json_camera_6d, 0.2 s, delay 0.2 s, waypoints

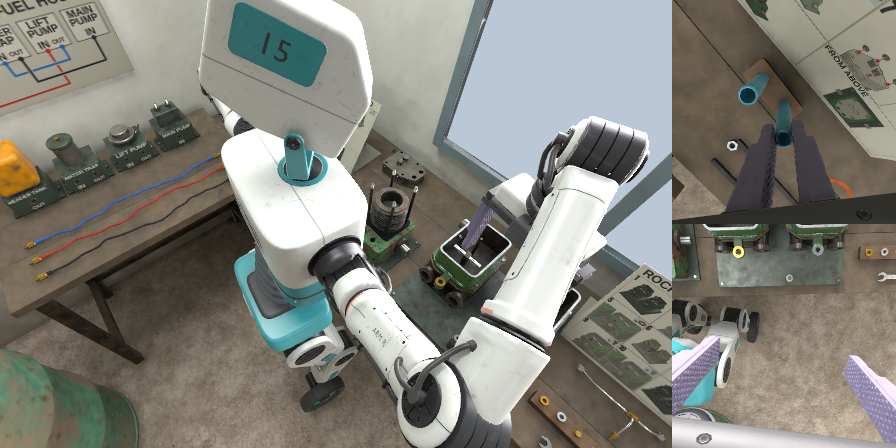R 267 79 561, -1 58 81, 49 71 -51, 128. L -98 -365 1350, -1 58 81, 99 -14 10, 17. Base. Camera 1036, 1 -58 -81
{"right": {"position": [0.267, 0.079, 0.561], "rotation": [0.871, -0.396, 0.291, 0.491, 0.709, -0.506], "gripper": 0.128}, "left": {"position": [-0.098, -0.365, 1.350], "rotation": [-0.171, -0.801, 0.574, 0.985, -0.135, 0.104], "gripper": 0.017}, "base": [0.000, 0.000, 0.000]}

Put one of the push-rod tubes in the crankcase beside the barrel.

{"right": {"position": [0.267, 0.079, 0.561], "rotation": [0.871, -0.396, 0.291, 0.491, 0.709, -0.506], "gripper": 0.128}, "left": {"position": [-0.096, -0.384, 1.323], "rotation": [-0.171, -0.801, 0.574, 0.985, -0.133, 0.108], "gripper": 0.000}, "base": [0.000, 0.000, 0.000]}
